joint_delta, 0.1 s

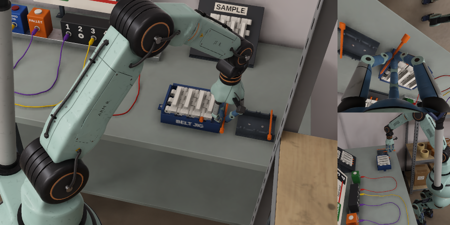R joints -6 23 96 -1 51 -129, 495 58 90, 1 0 -100, -72 69 -1, 4, tips 0 -13 146, 7 5 144, -7 5 145. Torso joints 237. Base. Camera -173 -670 1054, 39 60 -70, 86 -51 4

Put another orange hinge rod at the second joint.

R479437612496457529496t500506497i496497497m503497498 B500500500
